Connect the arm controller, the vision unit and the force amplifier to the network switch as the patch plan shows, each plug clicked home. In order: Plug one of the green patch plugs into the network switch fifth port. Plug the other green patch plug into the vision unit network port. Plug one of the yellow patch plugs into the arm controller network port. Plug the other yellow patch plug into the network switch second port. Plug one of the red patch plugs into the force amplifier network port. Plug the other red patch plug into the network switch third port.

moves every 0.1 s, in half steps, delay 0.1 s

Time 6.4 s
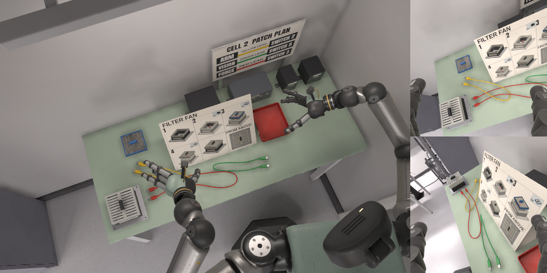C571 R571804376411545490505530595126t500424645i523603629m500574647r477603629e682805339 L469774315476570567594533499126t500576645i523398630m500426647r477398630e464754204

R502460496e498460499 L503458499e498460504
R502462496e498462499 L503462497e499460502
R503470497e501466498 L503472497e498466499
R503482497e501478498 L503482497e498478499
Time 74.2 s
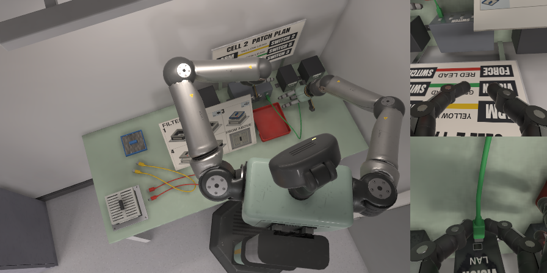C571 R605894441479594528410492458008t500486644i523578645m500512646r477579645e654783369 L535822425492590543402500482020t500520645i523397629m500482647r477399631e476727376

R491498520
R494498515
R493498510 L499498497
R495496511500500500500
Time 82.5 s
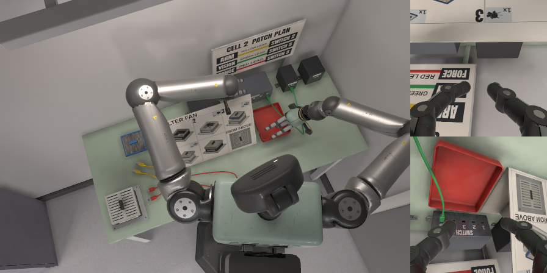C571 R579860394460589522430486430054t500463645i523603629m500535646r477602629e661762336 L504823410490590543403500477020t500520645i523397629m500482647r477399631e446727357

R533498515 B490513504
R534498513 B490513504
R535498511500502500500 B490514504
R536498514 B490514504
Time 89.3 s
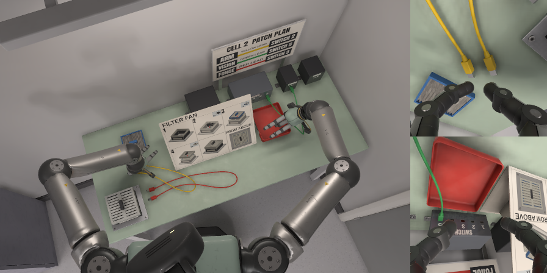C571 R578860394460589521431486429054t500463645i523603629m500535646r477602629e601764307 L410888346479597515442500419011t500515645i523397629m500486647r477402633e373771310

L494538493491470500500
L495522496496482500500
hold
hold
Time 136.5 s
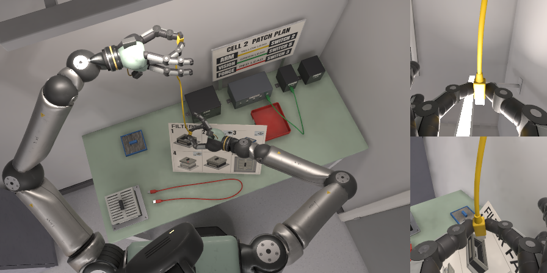C571 R479827365412531537533483593008t500487644i523578645m500513646r477584643e605780301 L480683375593510535465500594009t500516645i523423645m500489645r477422646e375721298

B518481488
B527472481
B534465476
B539459473
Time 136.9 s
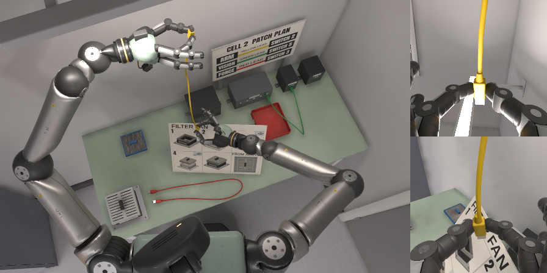C571 R493827374414531541537483591008t500487644i523578645m500513646r477584643e619780306 L494683384595510531469500595009t500516645i523423645m500489645r477422646e390721315

B542455471
B542455470
B540457471
B537461474
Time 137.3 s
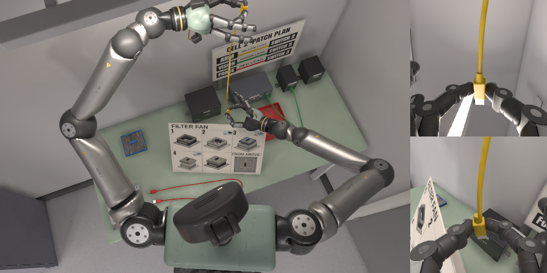C571 R526827393418531548545484588008t500487644i523578645m500513646r477584643e645780312 L530683403597511522478500598009t500516645i523423645m500489645r477422646e416721342

B533466478
B526473482
B517482488
B507492494
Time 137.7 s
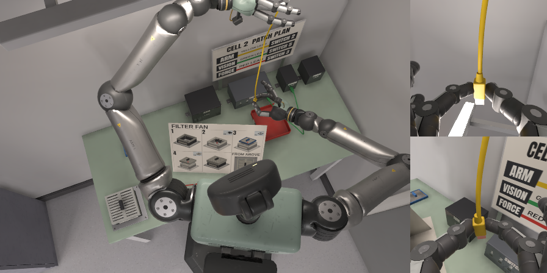C571 R550827403421530553550484585008t500487644i523578645m500513646r477584643e661780315 L554683413598511516484500599009t500516645i523423645m500489645r477422646e434721357

hold
hold
hold
R505502504498500499500
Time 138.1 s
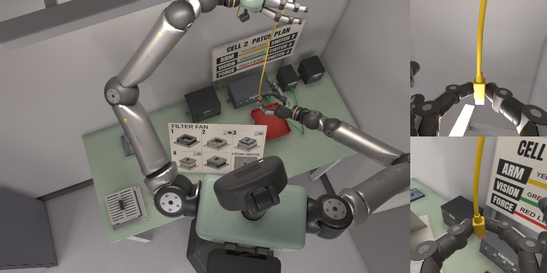C571 R550826402421531553551483585008t500487644i523578645m500513646r477584643e661780315 L553682411598510515485500599009t500516645i523423645m500489645r477422646e434721357

hold
hold
hold
hold
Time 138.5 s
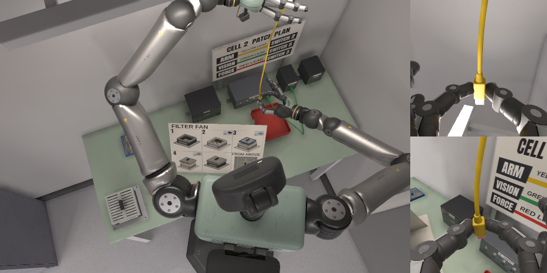C571 R552827404421531553551484585008t500487644i523578645m500513646r477584643e661780315 L556683414598511515485500599009t500516645i523423645m500489645r477422646e435721358

hold
L495498496
hold
hold
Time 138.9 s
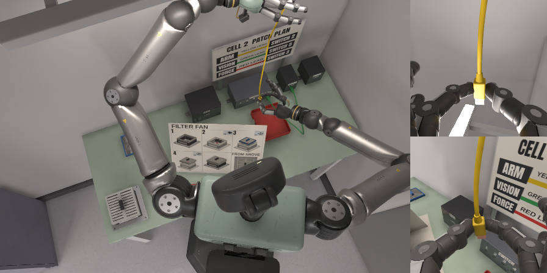C571 R551827403421531553551484585008t500487644i523578645m500513646r477584643e661780315 L554683412598510515485500599009t500516645i523423645m500489645r477422646e435721358

hold
hold
hold
hold
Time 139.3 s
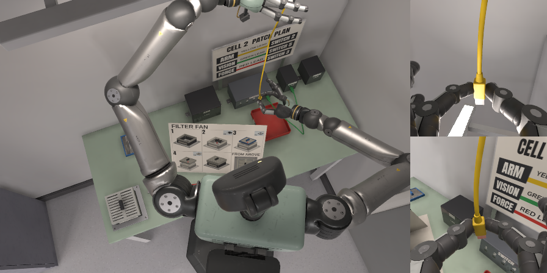C571 R551827403421531553551484585008t500487644i523578645m500513646r477584643e661780315 L555683413598510515485500599009t500516645i523423645m500489645r477422646e435721358

hold
hold
Lm500514494
hold
hold
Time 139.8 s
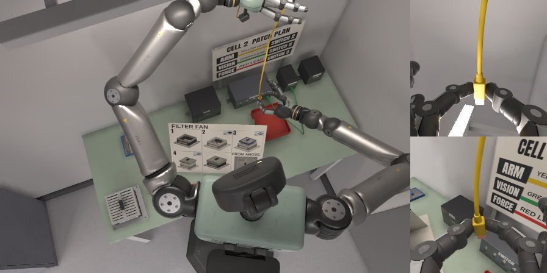C571 R551827403421531553551484585008t500487644i523578645m500513646r477584643e661780315 L555683413598510515485500599009t500516645i523423645m500489645r477422646e435721358

R499498497
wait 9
Rt500519492m500466479
hold
hold
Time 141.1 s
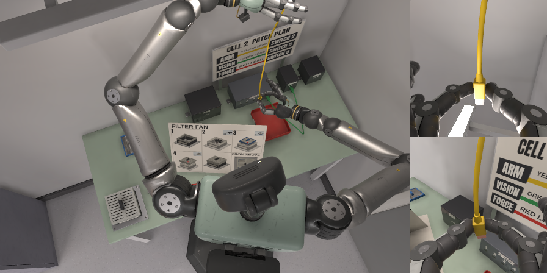C571 R551827403421531553551484585008t500487645i523578645m500513646r477584643e661780315 L555683413598510515485500599009t500516645i523423645m500489645r477422646e435721358

hold
hold
hold
Rt500521490
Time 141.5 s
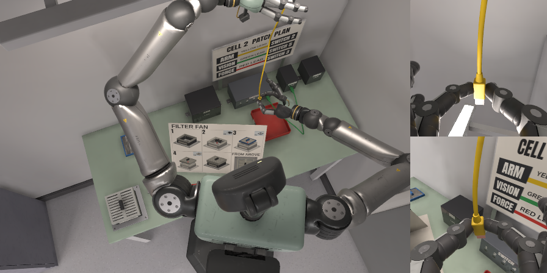C571 R551827403421531553551484585008t500486645i523578645m500512646r477584643e661780315 L555683413598510515485500599009t500516645i523423645m500489645r477422646e435721358

hold
hold
hold
hold
hold
Rm500468481
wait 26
Rt500522489m500469482
hold
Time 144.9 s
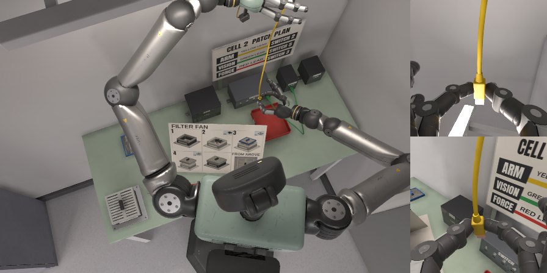C571 R551827403421531553551484585008t500486645i523578645m500512646r477584643e661780315 L555683413598510515485500599009t500516645i523423645m500489645r477422646e435721358

hold
hold
hold
hold
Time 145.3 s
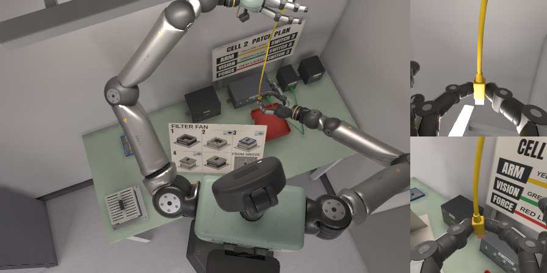C571 R551827403421531553551484585008t500487645i523578645m500512646r477585643e661780315 L555683413598510515485500599009t500516645i523423645m500489645r477422646e435721358

hold
hold
hold
hold
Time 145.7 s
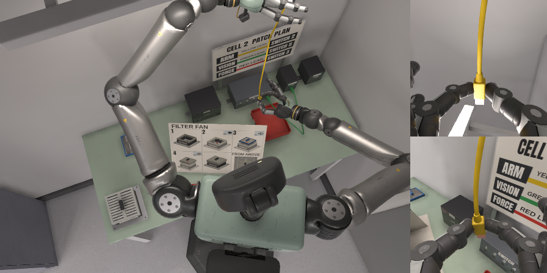C571 R551827403421531553551484585008t500487645i523578645m500513646r477585643e661780315 L555683413598510515485500599009t500516645i523423645m500489645r477422646e435721358

hold
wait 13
Lt500488495m500513495
hold
hold
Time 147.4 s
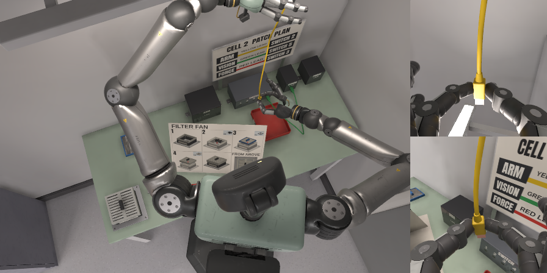C571 R551827403421531553551484585008t500487645i523578645m500513646r477585643e661780315 L555683413598510515485500599009t500515644i523423645m500488646r477422646e435721358

hold
hold
hold
hold
hold
hold
hold
hold
hold
hold
hold
hold
Lm500515494
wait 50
Lt500490496m500515493
hold
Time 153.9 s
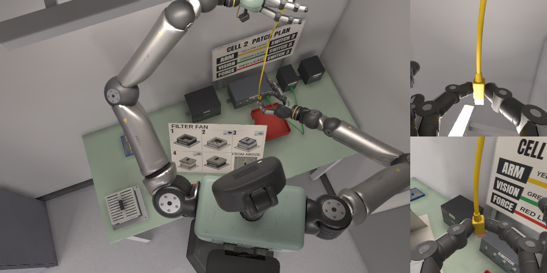C571 R551827403421531553551484585008t500487645i523578645m500513646r477585642e661780315 L555683413598510515485500599009t500515644i523423645m500488646r477422646e435721358

hold
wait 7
R501498498501500498500 L495500496
R512498499499496487500 L483510495500494504500
R525496502501490474500 L466520494500488511500
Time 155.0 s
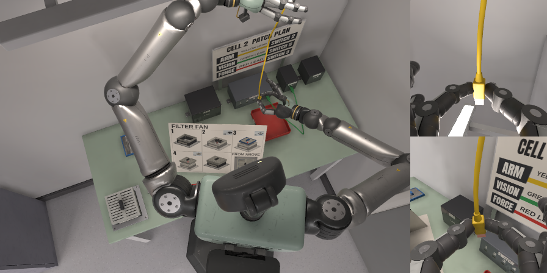C571 R552827403422533553550483585008t500487645i523578645m500513646r477585642e662778315 L554684413598511516484500599009t500515644i523423645m500488646r477422646e433721357

R531492503501486468500 L458526492501486513500
R533494504502486466500 L458532492500486515500t500488495m500517492
R532496506502486466500 L461536494500486515500t500490496m500515494
R536496507502486466500 L463538495500484515500t500488495m500517492
